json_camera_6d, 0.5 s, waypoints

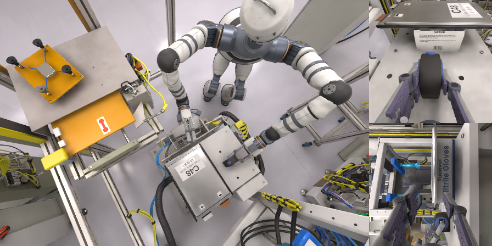R 32 79 833, 21 94 -27, -5 29 96, 45. L 252 189 854, -73 60 32, -56 -80 22, 32. Camera 899, 5 -29 -96
{"right": {"position": [0.032, 0.079, 0.833], "rotation": [-0.977, 0.187, -0.106, -0.049, 0.286, 0.957], "gripper": 0.045}, "left": {"position": [0.252, 0.189, 0.854], "rotation": [-0.388, 0.020, -0.921, -0.563, -0.797, 0.220], "gripper": 0.032}}

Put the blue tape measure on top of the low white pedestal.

{"right": {"position": [0.032, 0.079, 0.833], "rotation": [-0.976, 0.192, -0.107, -0.048, 0.286, 0.957], "gripper": 0.045}, "left": {"position": [0.253, 0.189, 0.857], "rotation": [-0.388, 0.025, -0.921, -0.564, -0.797, 0.216], "gripper": 0.054}}
